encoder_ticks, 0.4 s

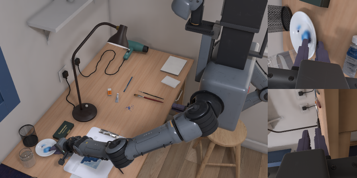R joints -50 10 -14 102 21 38 99, 262 -230 784, 100 0 0, 0 0 -100, 14. L joints 59 32 -96 52 -6 -19 7, 743 309 773, 77 0 -63, -63 0 -77, 19. Torso joints 429. Base. Camera -49 1040 2139, 30 -67 -68, -91 -40 -1
1481,2162,1884,3207,2292,2478,3172,14,2724,2413,952,2638,1985,1833,2127,19,429,0,0,2048

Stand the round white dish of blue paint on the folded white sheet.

1482,2162,1884,3207,2292,2478,3172,14,2724,2413,952,2637,1985,1833,2128,0,429,0,0,2048
